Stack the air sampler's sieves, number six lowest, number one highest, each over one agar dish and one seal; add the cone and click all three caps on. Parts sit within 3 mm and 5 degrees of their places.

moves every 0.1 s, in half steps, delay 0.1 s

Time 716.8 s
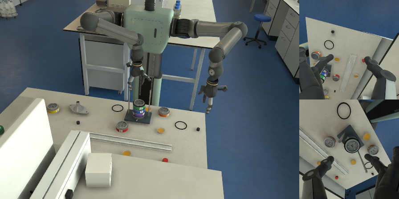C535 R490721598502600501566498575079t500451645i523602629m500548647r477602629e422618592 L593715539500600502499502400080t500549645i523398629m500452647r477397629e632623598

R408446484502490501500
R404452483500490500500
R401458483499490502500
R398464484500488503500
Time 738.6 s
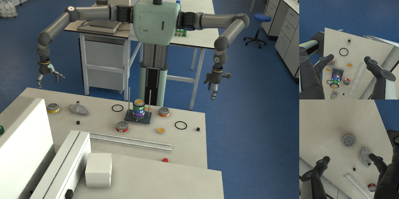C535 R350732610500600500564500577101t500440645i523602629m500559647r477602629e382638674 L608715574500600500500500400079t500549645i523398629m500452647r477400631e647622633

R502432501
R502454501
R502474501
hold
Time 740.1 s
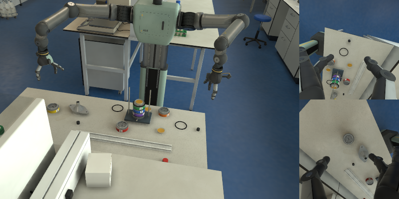C535 R350721611500600500564500577101t500440645i523602629m500559647r477602629e382634675 L608715574500600500500500400079t500549645i523398629m500452647r477400631e647622633

B494485500
B489471500
B486463500
B486464500
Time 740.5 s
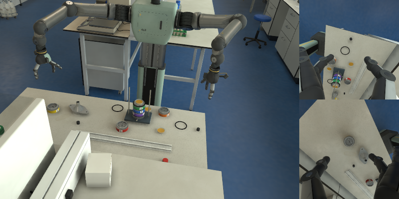C535 R342721616499600500564500577101t500440645i523602629m500559647r477602629e372634681 L599715580499600500500500400079t500549645i523398629m500452647r477400631e638622639

B490475499
hold
hold
hold
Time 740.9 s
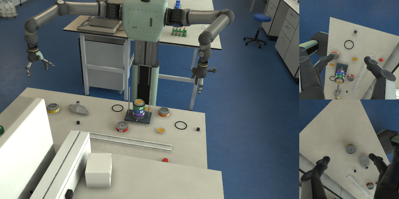C535 R333722621500600500564500577101t500440645i523602629m500559647r477602629e366634685 L591714584500600500500500400079t500549645i523398629m500452647r477400631e631623642

hold
R491502511498502499500
hold
hold
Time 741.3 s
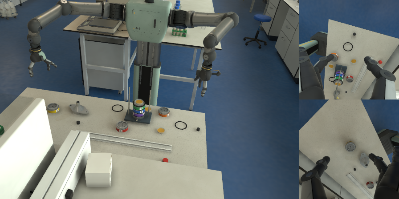C535 R334721621500600500564500576101t500440645i523602629m500559647r477602629e366634685 L592714584500600500500500400079t500549645i523398629m500452647r477400631e632622643

hold
R508496496
hold
R507502501
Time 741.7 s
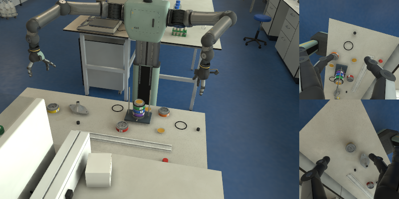C535 R335721620500600500564500577101t500440645i523602629m500559647r477602629e366634685 L592715583500600500500500400079t500549645i523398629m500452647r477400631e631622642

R506520502
R510540497500498500500
R517558491500496500500
R525572484500496500500
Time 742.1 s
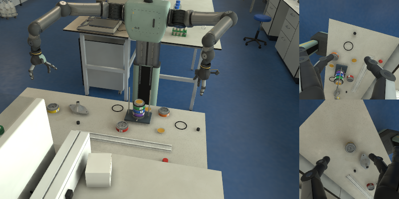C535 R337729619500600500563500577101t500440645i523602629m500559647r477602629e367637683 L592715584500600500500500400079t500549645i523398629m500452647r477400631e632622643

R529580482499496502500
R530582481499494502500
R529584482500494500500
R530586485500496500500
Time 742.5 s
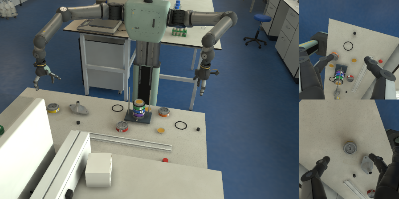C535 R343748614500600501560499580101t500440645i523602629m500559647r477602629e369645676 L592715583500600500500500400079t500549645i523398629m500452647r477400631e632622643

R527584485499496502500
R525582484497494500500 L500498503
R524576486
R519562489
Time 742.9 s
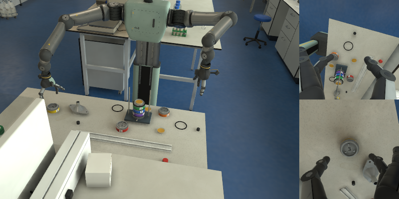C535 R349767610500600500558500582101t500440645i523602629m500559647r477602629e374656669 L592715583500600500500500400079t500549645i523398629m500452647r477400631e632622643

R513546493499498502500
R508530499
R504514501
hold
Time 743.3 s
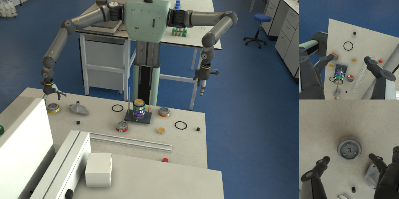C535 R351775609499600500557500582101t500440645i523602629m500559647r477602629e377661667 L592715583500600500500500400079t500549645i523398629m500452647r477400631e632622643

hold
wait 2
R500496503
R498496503
hold
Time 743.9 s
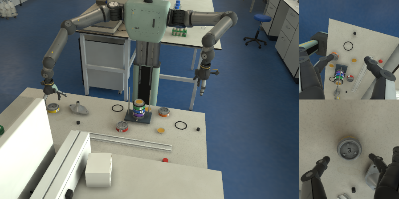C535 R350775609499600500557501582101t500440645i523602629m500559647r477602629e377660667 L592715583500600500500500400079t500549645i523398629m500452647r477400631e632622643

hold
R499514504501500498500
R498530506
R499542504
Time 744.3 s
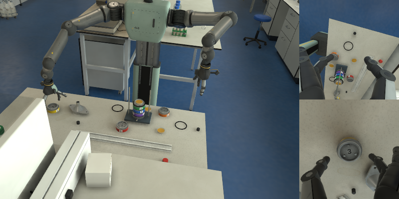C535 R350778609500600501557499582101t500440645i523602629m500559647r477602629e379663665 L592715583500600500500500400079t500549645i523398629m500452647r477400631e632622643

R499544504t500503500m500499500
R501532506t500506500m500495500
R502516504t500510500m500492500
R502504501t500510500m500489500
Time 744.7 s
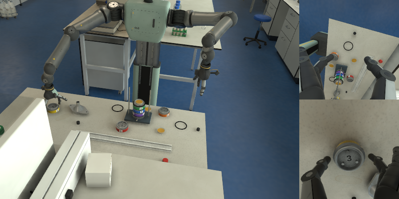C535 R350786609500600501557499582089t500446645i523602629m500553647r477602629e383669663 L592715583500600500500500400079t500549645i523398629m500452647r477400631e632622643

Rt500508500m500489500
Rt500506500m500489500
Rt500505500m500501500
Rt500501501i500499501m500490500r500499501
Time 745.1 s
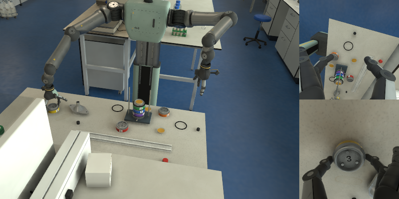C535 R350786609500600500557500582080t500451645i523602629m500548647r477602629e383670662 L592715583500600500500500400079t500549645i523398629m500452647r477400631e632622643

Rt500508501i500497503m500478498r500497503
Rt500515499i500495504m500467494r500495504
Rt500517499i500494505m500471495r500494505
R500494503t500524497i500494505m500468493r500494505
R502474504498500499500i500494505r500494505
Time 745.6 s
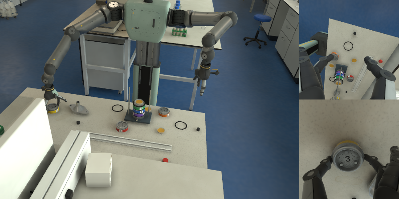C535 R350786610500600500557500582076t500450645i523596634m500543647r477596634e383669663 L592715583500600500500500400079t500549645i523398629m500452647r477400631e632622643

R505452504i500493505r500493505
R513432503t500522498i500493504r500493504e470444519
R527420501i500493504r500493504
R551424500500502500500i500493504r500493504
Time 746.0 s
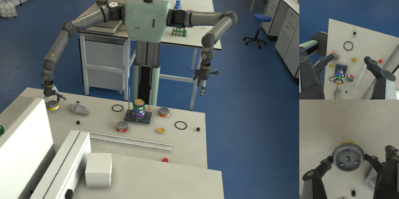C535 R352772610500600500557500582075t500450645i523588640m500543646r477588640e375658669 L592715583500600500500500400079t500549645i523398629m500452647r477400631e632622643

R577434497500504500500i500493504r500493504
R591446495i500493504r500493504
R596450494500502500500i500493503r500493503
R596454494501504498500
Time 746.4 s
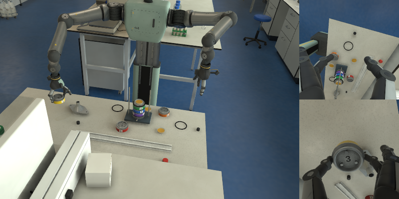C535 R368761608500600499559501581075t500450645i523581644m500543646r477581643e371650674 L592715583500600500500500400079t500549645i523398629m500452647r477400631e632622643

R596456494501504498500
R598456496e509482482
R596456494500504500500e513482477
R599454494e517484472
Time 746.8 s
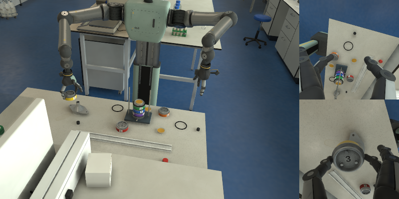C535 R389752607500600500561501580075t500450645i523577645m500543646r477577645e372647671 L592715583500600500500500400079t500549645i523398629m500452647r477400631e632622643

R598456496501504498500e520486468
R598456496500504497500e521484463
R596454494e528480458 Le497500495
R596454494500504500500e537464450
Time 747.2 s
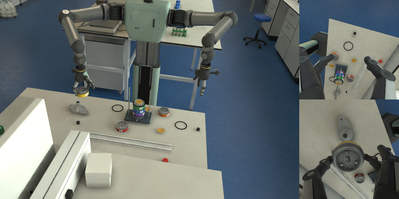C535 R411742606500600499563500578075t500450645i523577645m500543646r477577645e376643664 L592715583500600500500500400079t500549645i523398629m500452647r477400631e632622642

R596456494e546452445
R596454494500504500500e551456446
R595454496e551454451
R595454496500504497500e554456454
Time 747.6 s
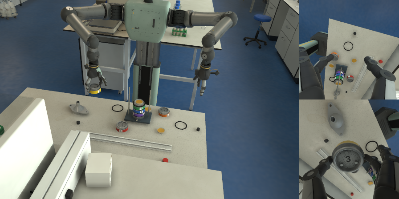C535 R432733604499600500565501576075t500450645i523577645m500543646r477577645e387632653 L593715583500600500500500400079t500549645i523398629m500452647r477400631e632623643

R595456496e562458454
R595456496500502500500e570458453
R595458496500504500500e569466458
R596462494e568472462
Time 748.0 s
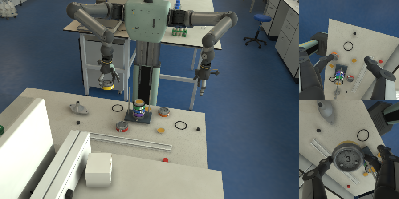C535 R453723603499600500567501574075t500450645i523577645m500543646r477577645e401623644 L592715583500600500500500400079t500549645i523398629m500452647r477400631e632623643

R598468496500504497500e580468464
R601474495e586472466
R601480495500502500500e588488465
R601488495500502500500e589498468
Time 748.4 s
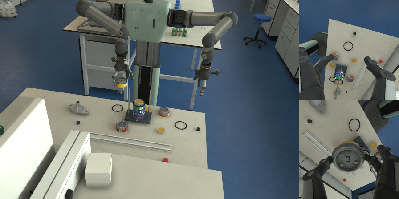C535 R478717602500600500569500572075t500450645i523577645m500543646r477577645e418618636 L593715583500600500500500400079t500549645i523398629m500452647r477400631e632623643

R601496495498502499500
R591514498498502499500
R575532498
R546556500
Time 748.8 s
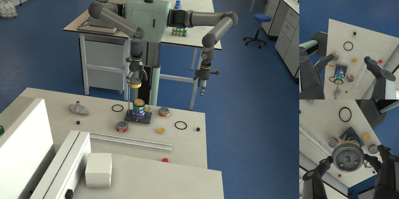C535 R497719601500600500570500571075t500450645i523577645m500543646r477577645e436621630 L593715583500600500500500400079t500549645i523398629m500452647r477400631e632623643

R517574501
R503582502
R498578503
R498562503
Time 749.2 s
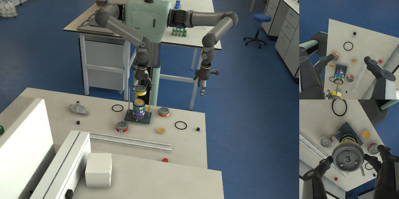C535 R502735600500600500570500571075t500450645i523577645m500543646r477577645e441633628 L593715583500600500500500400079t500549645i523398629m500452647r477400631e632623642

R498540503
R498518503
R498504506
hold
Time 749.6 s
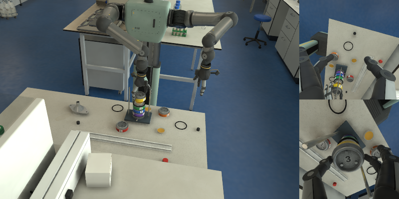C535 R502744600500600500570500571075t500450645i523577645m500543646r477577645e441637627 L593715583500600500500500400079t500549645i523398629m500452647r477400631e632623643

hold
hold
hold
R497498500
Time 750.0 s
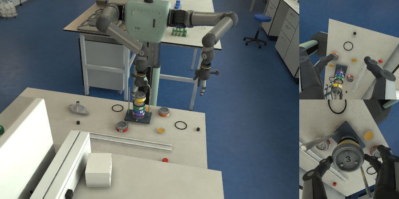C535 R501744600500600500570500571075t500450645i523577645m500543646r477577645e441637627 L593715583500600500500500400079t500549645i523398629m500452647r477400631e632623643

R496498502
hold
hold
hold
R499514502
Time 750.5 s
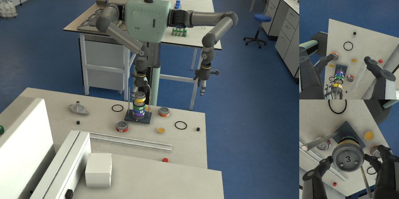C535 R501744600500600500570500571075t500450645i523577645m500543646r477577645e441637627 L593715583500600500500500400079t500549645i523398629m500452647r477400631e632623643

R499532502
R499536504
R499528504
R498522503
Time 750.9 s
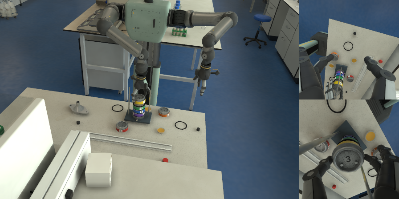C535 R501750600500600500570500571075t500450645i523577645m500543646r477577645e442642627 L593715583500600500500500400079t500549645i523398629m500452647r477400631e632623643

R498514503
R499506502
hold
hold
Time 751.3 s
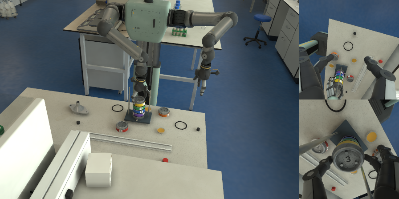C535 R501753600500600500570500571075t500450645i523577645m500543646r477577645e442643627 L593715583500600500500500400079t500549645i523398629m500452647r477400631e632623643

Rt500516499m500475497
Rt500506500m500491500
Rt500499500m500500501
Rm500501500
Rt500499500
R499494504m500500499
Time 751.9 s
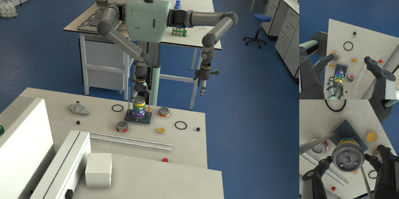C535 R501753600501600500570500571080t500448645i523577645m500546647r477577645e442643627 L593715583500600500500500400079t500549645i523398629m500452647r477400631e632623642

R499476504500500500500t500496501i500503499m500503500r500503499
R498452503503500500500t500495501i500505498m500504500r500505498
R493428505t500495500i500504498m500504500r500504498
R488412509t500496500i500512493m500506500r500512493
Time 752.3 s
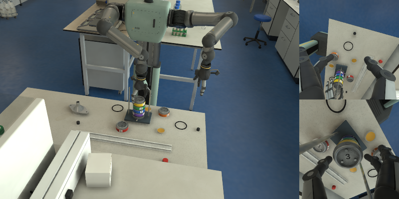C535 R501746600500600501570499571086t500444646i523580644m500548647r477580644e440637627 L593715583500600500500500400079t500549645i523398629m500452647r477400631e632623643

R480404512t500497499i500516490m500506500r500514492
R470406519i500516490r500513492
R451420530i500512492r500510493
R436442539t500500499i500507495r500509493e433458524
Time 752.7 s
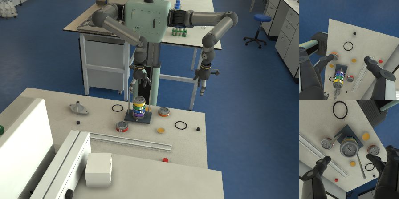C535 R496726603501600500570499571095t500441645i523597634m500554647r477594636e430625631 L593715583500600500500500400079t500549645i523398629m500452647r477400631e632623643

R422466548501500498500t500501500i500504497e421472529
R415486553t500503500e416488533
R416510551e425504530
R426532546i500501499r500501499
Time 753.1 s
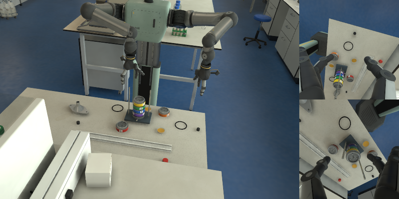C535 R479720613501600500570499571095t500442645i523602630m500554647r477602630e411622638 L592715583500600500500500400079t500549645i523398629m500452647r477400631e632623643

R440558537
R456578529
R468594521502498501500
R479598514
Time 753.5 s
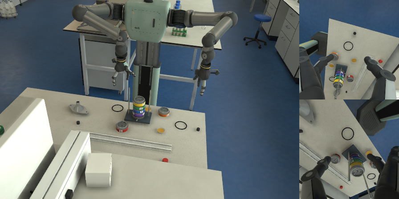C535 R467734620501600501570499571094t500443645i523601630m500554647r477602629e403632640 L593715583500600500500500400079t500549645i523398629m500452647r477400631e632623643

R483602512e501562493
R484602510e506560492
R486600512
R486600512
